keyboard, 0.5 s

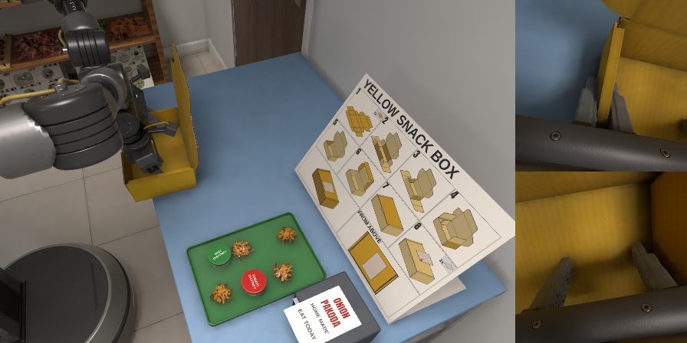R -249 712 594, 21 97 9, 38 0 -92, 69. L -279 695 759, 52 84 17, 31 1 -95, 10. Base. Camera 1528, 0 77 64, 100 0 0

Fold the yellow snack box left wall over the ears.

L> d2 f1 s5 z35
